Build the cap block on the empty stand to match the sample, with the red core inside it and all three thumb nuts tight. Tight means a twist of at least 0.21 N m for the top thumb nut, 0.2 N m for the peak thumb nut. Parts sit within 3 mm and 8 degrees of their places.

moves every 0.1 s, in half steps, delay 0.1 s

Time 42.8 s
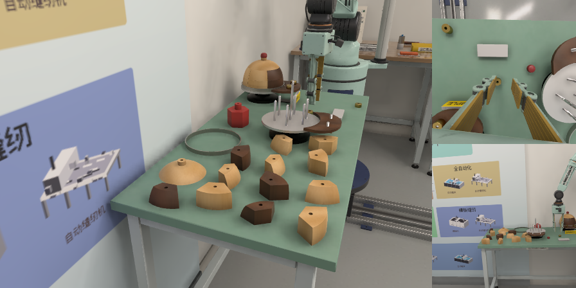C525 R590606582500600498451499413045e618418635

R500518516504490501500
R500508506
hold
hold
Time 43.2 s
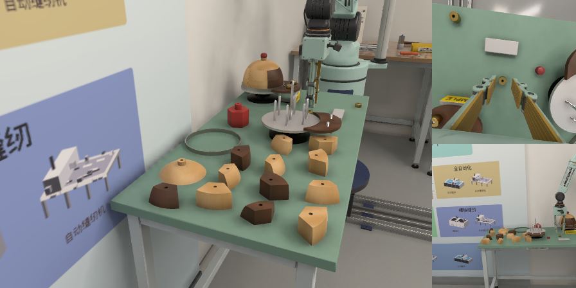C525 R590609585500600500457500410045e616420633

R496514505500500500500
R494528510
R495534509
R497530503
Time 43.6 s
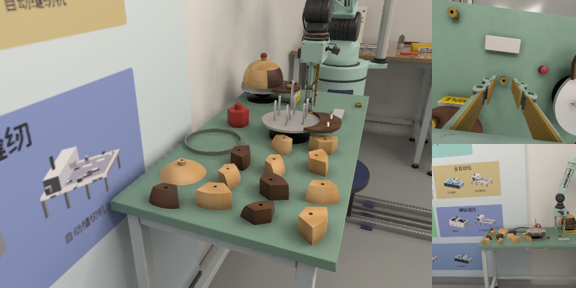C525 R589613586500600500457500410045e614421631

R500526500
R500520500
R502512501
R500506500
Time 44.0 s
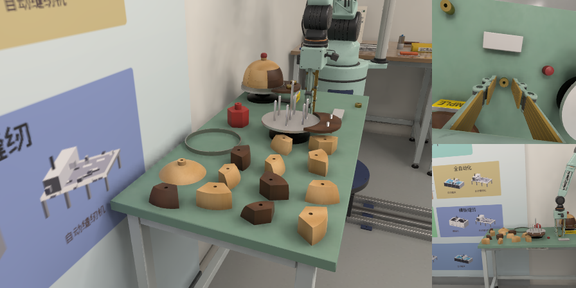C525 R589618586500600500457500410045e611425627

R500502500
hold
R500502500500500500460
R500500500500500500460
R500500500500500500460
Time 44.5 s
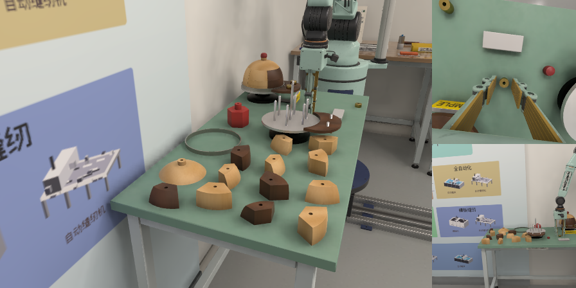C525 R589619586500600500457500410042e611425626

R500500500500500500464
hold
hold
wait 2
R501484496500498500500
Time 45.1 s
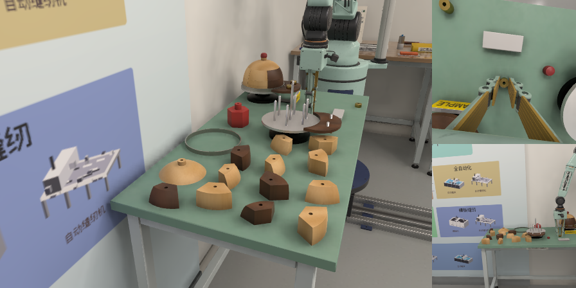C525 R589619586500600500457500410025e611425626

R499468486500494500500
R499452462500484500500
R495444432500472500500
R495444411503464500500
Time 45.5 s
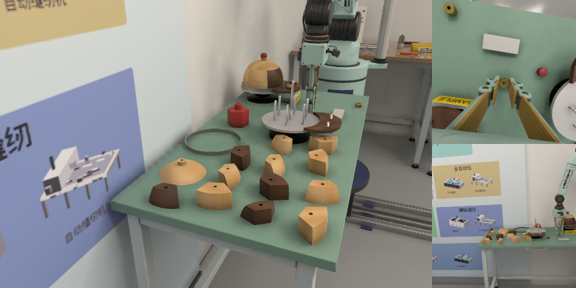C525 R589612582500600499463499407025e614422629

R495450397500458500500
R494456391498454499500
R495460390497454500500
R494468386496454499500
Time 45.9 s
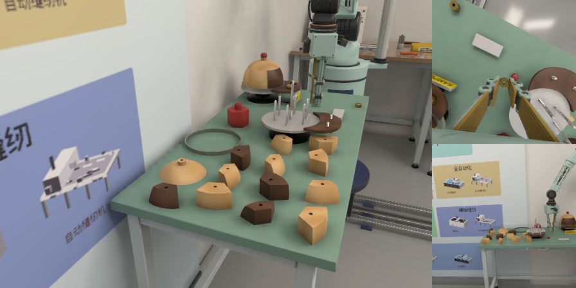C525 R588601561500600502493502400025e618423626

R495474384496452499500
R494482383496452499500
R494488383494452500500
R494496388494454500500
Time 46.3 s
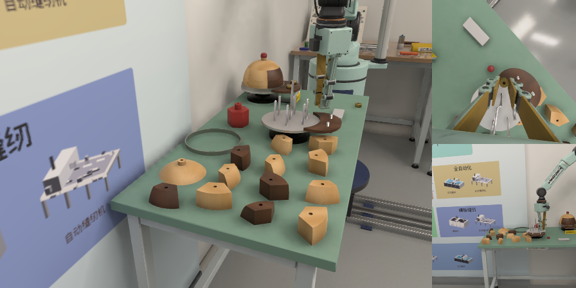C525 R587594536500600502529502404025e618430615

R496502401494460500500
R495508429496472502500
R497512460496484502500
R499510483
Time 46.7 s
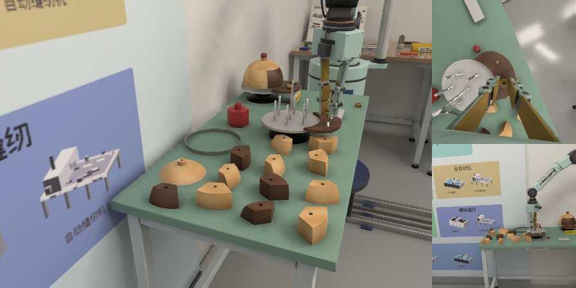C525 R585594516500600502555502417025e618440604

R501504496496498499500
hold
hold
R500500500
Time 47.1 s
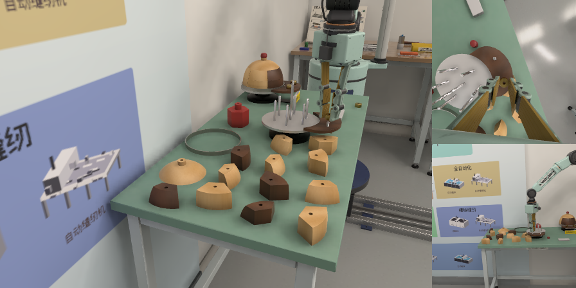C525 R585595514500600500558500418025e617441603

R497504500
R496508499
R496510499
R497510500
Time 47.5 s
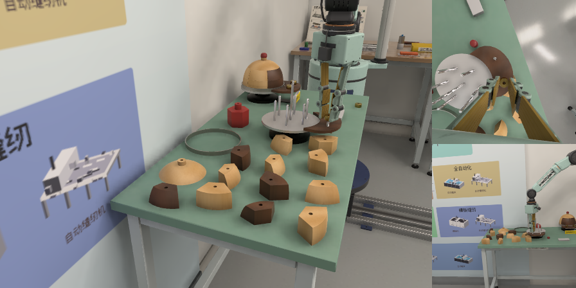C525 R585596514500600500558500418025e617441602

R500510500
R500510500
R500510500
R500512500
